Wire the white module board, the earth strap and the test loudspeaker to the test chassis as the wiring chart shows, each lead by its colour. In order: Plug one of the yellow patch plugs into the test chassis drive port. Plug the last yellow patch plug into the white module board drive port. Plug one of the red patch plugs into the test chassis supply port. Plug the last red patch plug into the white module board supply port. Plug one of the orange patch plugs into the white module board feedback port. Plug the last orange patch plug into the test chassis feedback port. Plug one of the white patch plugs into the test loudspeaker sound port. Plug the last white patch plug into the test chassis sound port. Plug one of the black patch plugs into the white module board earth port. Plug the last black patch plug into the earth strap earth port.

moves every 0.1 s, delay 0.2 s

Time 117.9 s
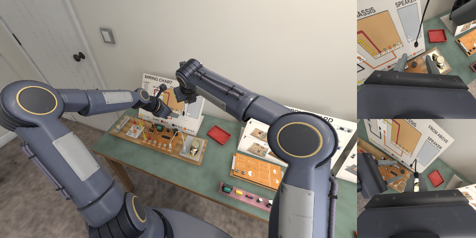C546 R510612380504586550594480527011e557560289 L494636384558571540556500417050e423555304

L497499499 B490530500
B487539500
B485546500
B484551501
L501499499 B481557501
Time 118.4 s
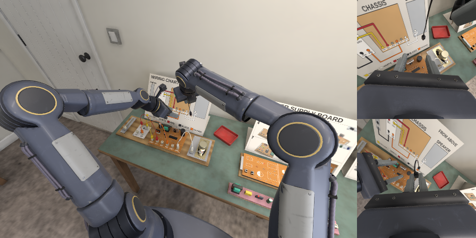C546 R510612380504586550594480527011e554560289 L494636384558571540556500417050e420555304

B480561500
B479564500
B478566501
B479565501
B479564500
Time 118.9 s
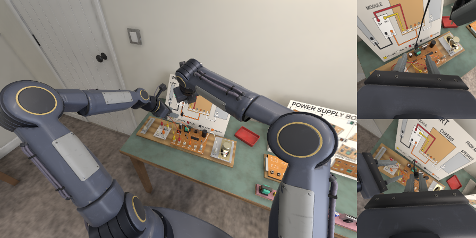C546 R510612380504586551594480527011e557560289 L494635384558571540556500417050e422555304

B480562500
B481557500
B483552501
B485546501
B487539500
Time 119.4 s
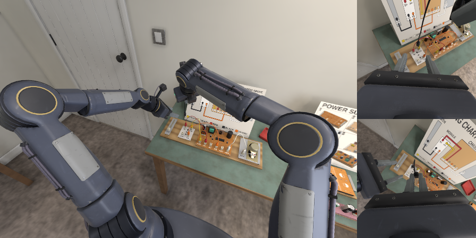C546 R511612380504586550594480527011e555560289 L495636384558571540556500417050e421555304

B489532500
B492523500
B496513500
hold
hold
